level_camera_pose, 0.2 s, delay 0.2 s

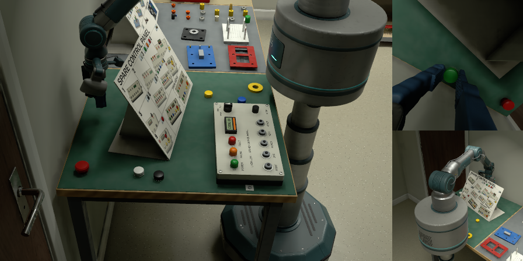R -272 830 1119, -1 100 0, 27 0 -96, 28. Base. Camera 911, 3 64 77, 100 -4 0
R432707530499600500527500404028 B500500500

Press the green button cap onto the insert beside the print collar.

R433680530500600499510499400000
